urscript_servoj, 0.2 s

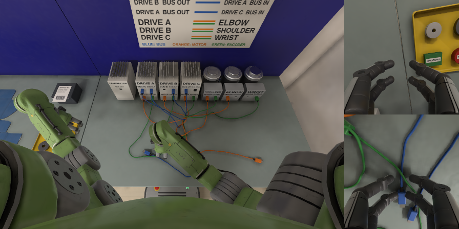R joints -47 -29 55 68 143 114 14, 307 49 857, 0 2 -100, -100 9 1, 28, tips 19 -22 146, 18 22 146, -18 14 144, -18 -14 144. L joints 45 -10 63 49 46 -127 -100, 395 501 943, 2 -1 -100, 18 98 -1, 28, tips 19 22 146, 18 -22 146, -18 -23 147, -18 22 146. Torso joints 819. Base. Head 0 62. Camera 97 2 1647, 47 0 -88, 0 -100 0
servoj([-0.8176, -0.5087, 0.9635, 1.1868, 2.4944, 1.9978, 0.2492]) # right
rq_move(199) # right
set_thumb([0.019, -0.022, 0.146]) # right
set_index([0.018, 0.022, 0.146]) # right
set_middle([-0.018, 0.014, 0.144]) # right
set_ring([-0.018, -0.014, 0.144]) # right
servoj([0.7815, -0.1720, 1.0984, 0.8525, 0.8057, -2.2083, -1.7436]) # left
rq_move(199) # left
set_thumb([0.019, 0.022, 0.146]) # left
set_index([0.018, -0.022, 0.146]) # left
set_middle([-0.018, -0.023, 0.147]) # left
set_ring([-0.018, 0.022, 0.146]) # left
set_torso([0.819])
set_base([0.000, 0.000, 0.0000])
set_head([0.0021, 1.0801])

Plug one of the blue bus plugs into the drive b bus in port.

servoj([-0.8177, -0.5204, 0.9841, 1.1959, 2.4802, 2.0242, 0.2353]) # right
set_middle([-0.018, -0.003, 0.137]) # right
set_ring([-0.018, 0.003, 0.137]) # right
set_index([0.018, -0.022, 0.147]) # left
set_ring([-0.018, 0.023, 0.146]) # left
set_base([0.000, 0.000, 0.0002])
